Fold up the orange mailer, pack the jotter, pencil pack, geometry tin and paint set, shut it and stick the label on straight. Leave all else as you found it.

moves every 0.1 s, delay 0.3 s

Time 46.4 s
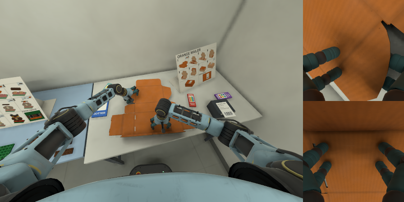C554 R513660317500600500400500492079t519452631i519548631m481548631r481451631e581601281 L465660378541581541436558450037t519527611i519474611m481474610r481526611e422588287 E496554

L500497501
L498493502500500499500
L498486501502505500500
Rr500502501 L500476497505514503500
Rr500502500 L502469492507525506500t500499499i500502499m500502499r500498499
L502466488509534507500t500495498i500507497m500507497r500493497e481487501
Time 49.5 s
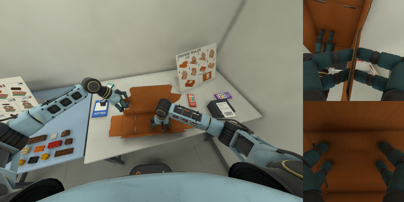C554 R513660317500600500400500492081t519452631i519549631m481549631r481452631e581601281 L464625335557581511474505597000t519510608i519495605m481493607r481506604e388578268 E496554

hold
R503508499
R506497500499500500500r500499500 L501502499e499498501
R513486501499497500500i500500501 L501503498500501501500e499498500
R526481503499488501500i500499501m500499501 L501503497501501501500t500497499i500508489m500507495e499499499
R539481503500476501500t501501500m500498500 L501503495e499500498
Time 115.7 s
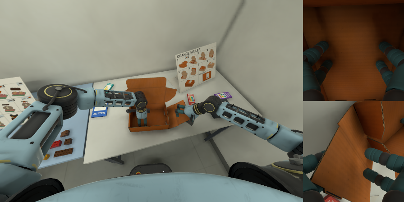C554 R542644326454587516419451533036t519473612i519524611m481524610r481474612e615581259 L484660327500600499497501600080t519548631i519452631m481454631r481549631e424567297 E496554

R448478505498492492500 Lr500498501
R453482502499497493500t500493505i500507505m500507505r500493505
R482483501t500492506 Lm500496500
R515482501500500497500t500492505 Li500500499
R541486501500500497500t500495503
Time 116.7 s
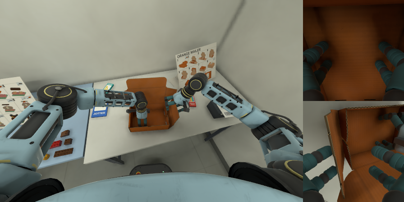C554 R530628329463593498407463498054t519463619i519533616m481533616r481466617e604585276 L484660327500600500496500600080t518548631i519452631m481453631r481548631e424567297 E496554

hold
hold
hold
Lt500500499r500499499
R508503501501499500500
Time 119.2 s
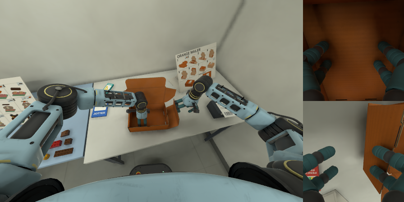C554 R547637333484599499402484492053t519466617i519535618m481535618r481466617e606584275 L484660327500600500497500600075t519546631i519455631m481454631r481544631e424567297 E496554

R453509496i500499499m500500499 Lt500501500i500499500m500499500r500502500
R461516496i500499499 Li500498500m500498500r500503500
R470523497 Lt500502500i500497501m500497501r500504500
R480528498t500506495i500494495m500494495r500506495 Lm500496501
R488532498501500499500t500503499i500497499m500497499r500504499 Lt500503500i500496500r500505500
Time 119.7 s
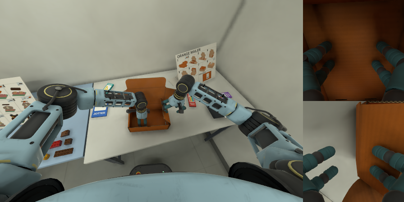C554 R528637331487599499401487492052t519466617i519534617m481534617r481466617e595588283 L484660327500600500497500600070t519544631i519458631m481458631r481541631e424567297 E496554

R493532499501500496500t500508497i500489496m500488496r500512496 Li500496500
R496530499501500492500t500512494i500481491m500481491r500519491
R496525499501500490500t500513493i500481490m500481490r500519490 Lm500495500
R496520499501500489500t500509493i500488492m500488492r500512491 Li500498500
R497514499501500491500t500496499i500508500m500508500r500493499 Lr500501500
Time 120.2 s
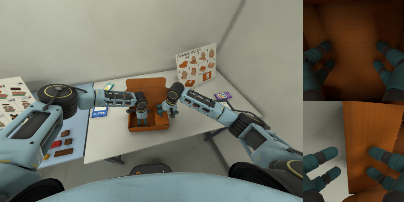C554 R521648330489599499401489492038t519472614i519526613m481526613r481474614e588593285 L484660327500600500497500600073t519545631i519456631m481458631r481545631e425567297 E496554

R497511499t500493501i500512502m500512502r500491501
R498509499t500492502i500514504m500514504r500490503
R501507500i500510502m500510502
R504506500t500504500i500501501m500501501r500499501
R505507500m500500501
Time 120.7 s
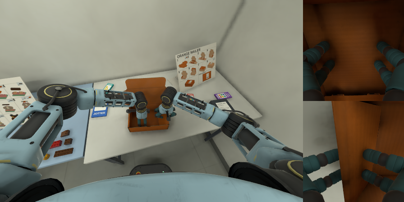C554 R520655330500600500400500492030t519477609i519522608m481522608r481477608e583595287 L484660327500600500497500600075t519545631i519454631m481458631r481546631e424567297 E496554

R504507500t500505500i500499500m500499500
R504507500t500505500
R504507500t500502498i500495498m500495498r500505498
R505506500m500495498
R504505500t500501499i500494499m500494499r500506498
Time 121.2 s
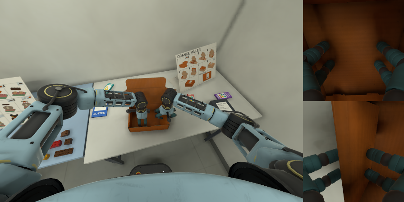C554 R521657330501600500400501492029t519480609i519525609m481525609r481475609e583595286 L484660327500600500497500600075t519545631i519454631m481458631r481546631e425567297 E496554

R504504500i500495499m500495499
Rt500502500r500503499
Ri500496499m500496499r500503499
Rt500502499i500495498m500495498
R504503501r500502499
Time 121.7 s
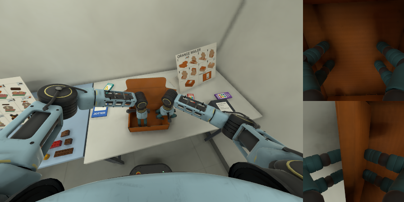C554 R523659330500600500400501492022t519482608i519520607m481520607r481481607e584595285 L484660327500600500497500600075t519545631i519454631m481458631r481546631e425567297 E496554

Rt500502499i500495498m500495498r500502499
Ri500494498m500494498r500502498
R505502501t500502499i500494498m500494498r500503498
Ri500493497m500494497
R506502501t500502498m500493497r500503498
Rt500503498i500492496r500503498
R506501501m500492496r500504498
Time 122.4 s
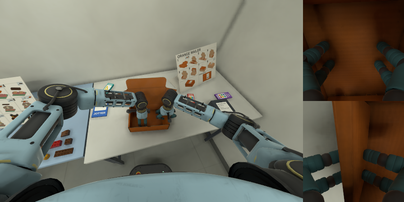C554 R523659331501600500400501492018t519485607i519519607m481519607r481484606e584596285 L485660327501600500497500600075t519545631i519454631m481458631r481546631e425567297 E496554

Ri500491496m500491496
R506499501t500503498i500491495m500491495r500505497
R506497500i500490495m500490495
R505495500t500504497r500506496
R504494500i500490494m500490494
Rt500505496i500489493m500490493r500507495
R502495501m500489493
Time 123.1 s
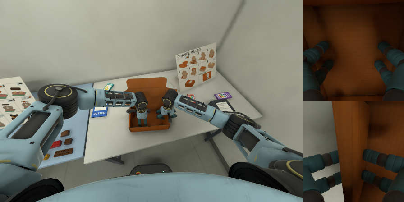C554 R523659330501600500400501492017t519485607i519518606m481518606r481485606e584595285 L485660327501600500497500600078t519547631i519453631m481455631r481547631e425567297 E496554

Rt500506496i500488492m500489492r500508494
Rm500488492r500509494
R502496501t500506495r500509493
Rt500506495i500489492r500509493
Ri500491493
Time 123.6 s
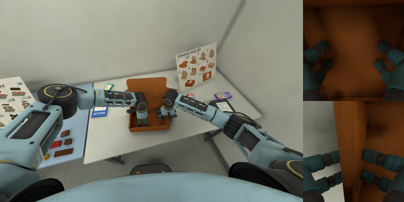C554 R524658330501600500400501492014t519486606i519516606m481516606r481485606e584595285 L485660327501600500497500600079t519547631i519453631m481454631r481547631e425567297 E496554

Ri500493495m500493495r500507495
Rt500509495i500491497m500491497r500510495
R499500500t500507497i500494499m500494499r500507497
R500507500t500505498i500496500m500496500r500505498
R500510500t500503499i500498500m500498500r500503499
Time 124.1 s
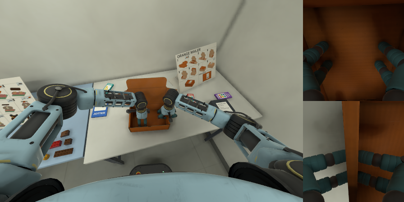C554 R524658330501600500400501492005t519489606i519510603m481510603r481489604e584595285 L484660327500600500497500600079t519547631i519453631m481454631r481547631e424567297 E496554

Rt500502499i500499500m500499500r500502499
Ri500500501m500500501r500501501
Rt500501500r500500501
R499506499
R499504499i500499500
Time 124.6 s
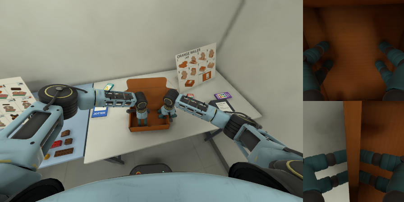C554 R524659331500600501400500492005t519490606i519511605m481511606r481490605e584595285 L484660327500600500497500600079t519548631i519454631m481455631r481548631e425567298 E496554

Ri500498499m500498499r500501499
Rt500505497i500493495m500493495r500507495
Rt500508495i500488492m500488492r500511492
Rm500489492
hold
R499499499
R499497499
R499494499
R499491499
hold
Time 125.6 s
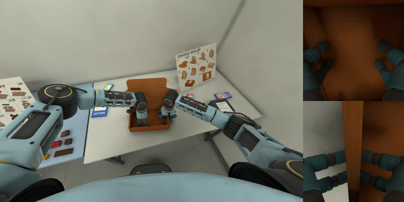C554 R524660331501600500400501492003t519491605i519510606m481510606r481490605e584595285 L484660327500600500497500600079t519548631i519453631m481454631r481547631e424567297 E496554

hold
hold
hold
hold
R499503500t500505497i500492494m500492494r500507495
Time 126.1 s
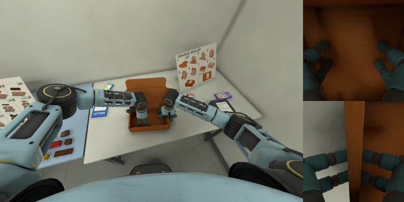C554 R524658330501600500400501492004t519491606i519510607m481510606r481490606e584595285 L484659327501600500497500600079t519547631i519452631m481453631r481546631e424567297 E496554

R499509500t500503498i500494496m500494496r500504497
R499514499t500502499i500496497m500496497r500502498
R498516499t500502499i500497498m500498498r500502498
R499519499t500501500i500499499m500499499r500501499
R499521499t500501500m500500501r500500501
R499518499i500500501m500500501
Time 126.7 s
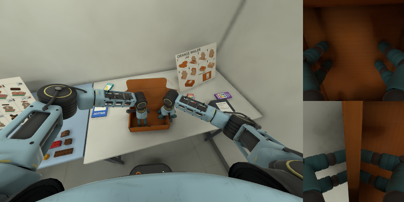C554 R524660331500600500400500492004t519490606i519510606m481510606r481490606e584596285 L484660327500600500497500600079t519547631i519453631m481454631r481547631e424567297 E496554

R499515499t500501500i500500501m500500501r500500501
R500514498t500501500m500499500
hold
hold
Rt500501500
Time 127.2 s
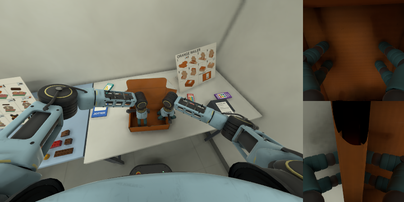C554 R524664332500600501400500492006t519489607i519511606m481511607r481488606e582597285 L484660327500600500497500600079t519548631i519453631m481455631r481547631e424567298 E496554

hold
Rm500500499
R500510498m500500499r500500499 L497499499
R500505498t500500499m500500501r500501500 L497487500
R500501498t500498500i500502500m500502500r500498500 L496474500
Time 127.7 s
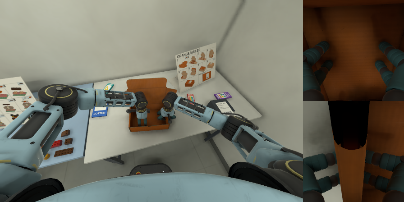C554 R524664332500600501400500492006t519489607i519511607m481511607r481488606e582597285 L484660328500600500497500600079t519548631i519454631m481455631r481548631e425567298 E496554

R500496498t500496500i500505500m500504500r500496500 L498462501t500501500i500499500m500498500r500501500
R500488498t500490501i500511501m500510501r500490501 L498458499t500501500
R499478498t500490501 L498458498e489475500
R500464498i500507502m500508502r500493502 L495459494
R500450498t500497501 L493461490
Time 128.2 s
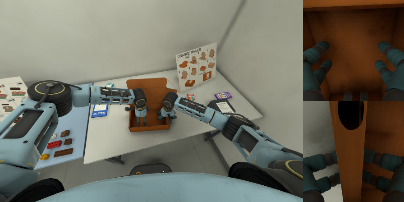C554 R524663330501600500400501492012t519486607i519514607m481514607r481486606e583597283 L483652327500600500497500600079t519548631i519453631m481453631r481547631e422563296 E496554

R502440496 L490464484
R504436490r500499501 L488468479
R510437481i500501500 L486470475
R516441472e524480499 L485472473
R517454471e524481497 L488477476
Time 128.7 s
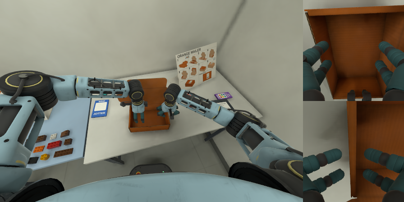C554 R524646330500600501400500492029t519477609i519522609m481523609r481478608e586593285 L481636323500600501497499600080t519548631i519453631m481452631r481548631e416554296 E496554

R512472479e517485498
L496494493
R502497497
hold
hold
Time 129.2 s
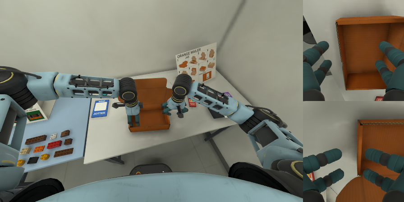C554 R529627321500600501400500492030t519477609i519523609m481523609r481477609e595586285 L476626315500600501497499600080t519548631i519453631m481452631r481548631e407548292 E496554

hold
hold
R500499498 L500499498
R500499498 L500500498
hold
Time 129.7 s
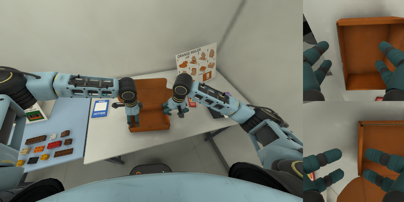C554 R530626321501600500400501492030t519477609i519523609m481523609r481477609e596585285 L476626315500600500497500600080t519548631i519453631m481452631r481548631e407548292 E496554

R500500498 L500500498
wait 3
Li500499500
Lt500503501i500497501m500497501r500503501
Lt500508501i500491501m500491501r500509501
Lt500513501i500486501m500489501r500511501
Lt500513499i500485499m500488500r500511500
Lt500510499i500489499m500489499r500511499
hold
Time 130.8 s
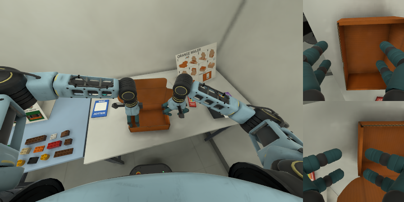C554 R530626320501600500400501492030t519477609i519523609m481523609r481477609e596585285 L476626314500600500497500600086t519552632i519449632m481449632r481551632e407548292 E496554

hold
hold
Rt500500501m500501501
Rt500495507i500505507m500505507r500495507
Rt500483517i500518518m500519518r500481518
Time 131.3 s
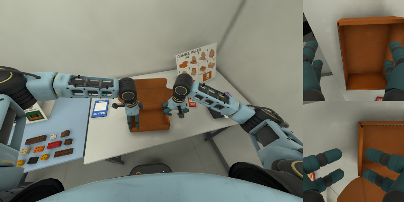C554 R530626320501600500400501492030t519477609i519523609m481523609r481477609e596585285 L476626314500600500497500600112t519566631i519434631m481434631r481566631e407548292 E496554

Rt500469521i500533522m500533522r500466522
Rt500465515i500534516m500534516r500466516
Ri500528506m500528506r500472506
Rt500489501i500516501
Rt500495500m500507500
hold
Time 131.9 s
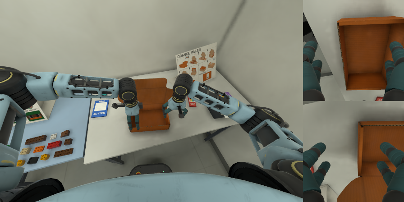C554 R530626320501600500400501492096t519443632i519555631m481555631r481445631e596585285 L476626314500600500497500600112t519566631i519434631m481434631r481566631e407548292 E496554

L499500498500498500500
L494501496500486500500
L488502494500472500500e489499494
L475504493500461500500e480500488
L463507495500457500500e472501482
L450509500500457500500e465501475
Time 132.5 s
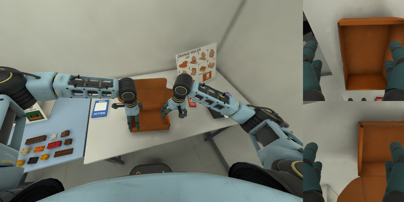C554 R530626320501600500400501492112t519434632i519566631m481566631r481434631e596585285 L476626314500600500493500600112t519566631i519434631m481434631r481566631e406548291 E496554

R499499499 L442511506500459500500
L438512514500463500500
L437512520500466500500
L438512526500469501500
L440511529500471501500
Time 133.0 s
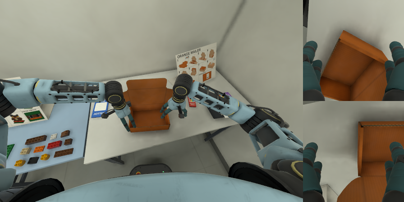C554 R530627320501600500400501492112t519434632i519566631m481566631r481434631e596585285 L460630314500600500440500580112t519566631i519434631m481434631r481566631e395548284 E496554

L442511532500472501500
L444512535500473501500
L446513537500473501500e500505500
L447514540501473501500e506506507
L449515541501471501500e511507513
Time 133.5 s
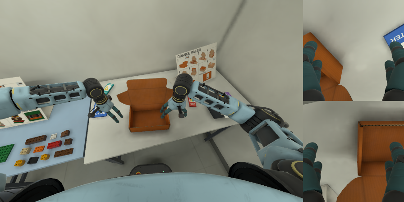C554 R530626320501600500400501492112t519434632i519566631m481566631r481434631e596585285 L436634325501600500411501546112t519566631i519434631m481434631r481566631e385551274 E496554

L451517542501471501500
L456523542501474501500
L462527538501480501500
L475522526501488501500
L488512514
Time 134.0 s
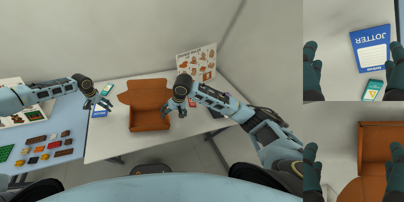C554 R530627320501600500400501492112t519434632i519566631m481566631r481434631e596585285 L414641341501600499400501507112t519566631i519434631m481434631r481566631e387555276 E496554

hold
hold
hold
L501499500501500500500
L500507499
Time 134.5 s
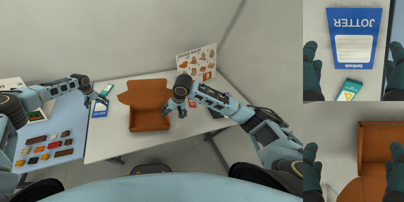C554 R530627320501600500400501492112t519434632i519566631m481566631r481434631e596585284 L403649351500600499401500489112t519566631i519434631m481434631r481566631e394561282 E496554

L499519498
L499528497
L499531497
L500526498t500488500i500512500m500512500r500488500
L500518498t500496501i500507502m500507502r500493502
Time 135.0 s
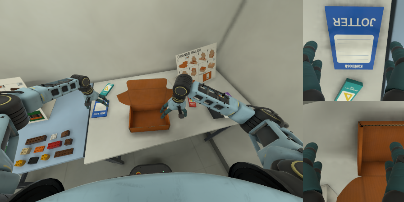C554 R530627320501600500400501492112t519434632i519566631m481566631r481434631e596585285 L403651351500600500401500489112t519566631i519434631m481434631r481566631e395563282 E496554

L501510499t500498500i500504500m500503500r500496500
Lt500502499i500498499r500499499
Lt500493501i500510502m500510502r500490502
Lt500485502i500521503m500521503r500479503
Lt500480503i500530503m500530503r500471503
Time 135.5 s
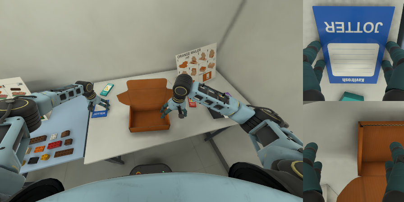C554 R530627320501600500400501492112t519434632i519566631m481566631r481434631e596585285 L403661351500600500401500489105t519561632i519440632m481440632r481560632e398569284 E496554

hold
Lt500483502m500528502
Lr500472502
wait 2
R504500496 L501490499
R507500494 L502478497
R511501491 L506462489e479474491
R512501490 L512453477500498500500e471466482
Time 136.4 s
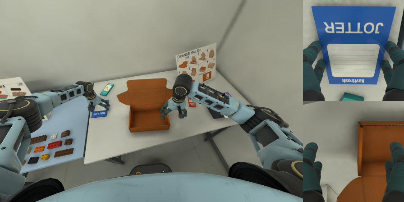C554 R530627320501600500400501492112t519434632i519566631m481566631r481434631e596585285 L403661351500600500401500489100t519557632i519442632m481442632r481558632e399569284 E496554

R513501490 L521451464500489500500
R512500490 L529455455499480500500
R512501491 L536460451499474499500
R512501491 L540464451499473499500
R512501491 L543466452499474499500
